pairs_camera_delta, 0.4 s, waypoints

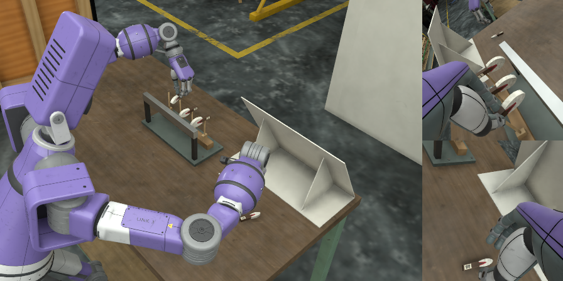R 110 161 1402, -10 87 49, 27 -45 85, 37, tips 15 21 124, 24 73 125, 6 73 125, -10 40 66. L -113 -178 1690, -6 74 67, -65 -54 54, 4, tips 19 -37 124, 20 -57 126, 6 -54 124, -10 -43 56. Base. Camera 1173, 2 -75 -67

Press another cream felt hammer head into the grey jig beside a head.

R: position x=+13 y=+13 z=+12 rotation rx=+5.0 ry=-9.2 rz=-8.8 grip=+1 thumb thumb_x=+0 thumb_y=+1 thumb_z=+0 index index_x=+0 index_y=-1 index_z=+0 middle middle_x=+0 middle_y=+0 middle_z=+0 ring ring_x=+0 ring_y=+0 ring_z=-1 | L: grip=-4 thumb thumb_x=+0 thumb_y=-29 thumb_z=-14 index index_x=+0 index_y=+21 index_z=-10 middle middle_x=+0 middle_y=+7 middle_z=-4 ring ring_x=+0 ring_y=+0 ring_z=+0 | base forward=+0 left=+0 turn_left=+0.0
